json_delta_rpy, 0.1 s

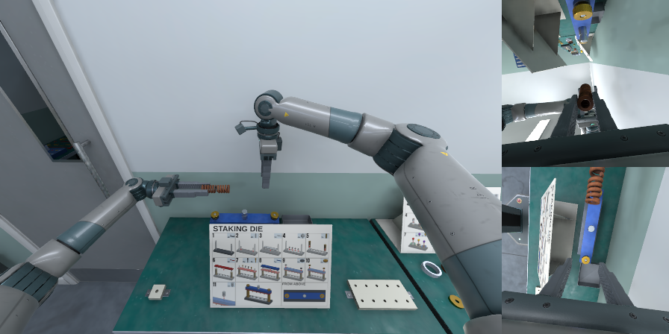R 644 -55 1176, 0 0 -100, 100 -1 0, 56. L 641 163 1132, 0 -100 0, 100 0 -1, 30. Base. Camera 146 1 1555, 84 -1 -55, -1 -100 0

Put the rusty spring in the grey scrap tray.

{"left": {"position": {"x": 0.7, "y": -21.1, "z": -0.7}, "grip": 0.18}}
